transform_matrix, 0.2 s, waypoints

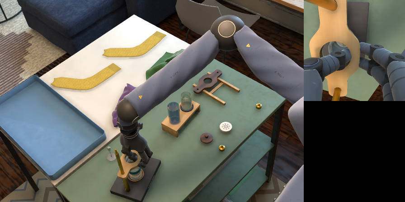R 694 242 159, 0 -2 -100, -87 -50 1, 6, tips 0 -14 176, 15 14 178, -15 15 177. Camera -234 614 1576, 60 -31 -73, -56 -82 -11
matrix: 0.502 -0.865 0.001 0.694 -0.865 -0.502 -0.020 0.242 0.017 0.009 -1.000 0.159; gripper: 0.006; thumb: 0.000 -0.014 0.176; index: 0.015 0.014 0.178; middle: -0.015 0.015 0.177

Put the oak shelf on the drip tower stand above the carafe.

matrix: 0.509 -0.861 0.001 0.694 -0.860 -0.509 -0.020 0.242 0.017 0.009 -1.000 0.156; gripper: 0.000; thumb: 0.000 0.008 0.165; index: 0.015 -0.007 0.167; middle: -0.015 -0.002 0.169
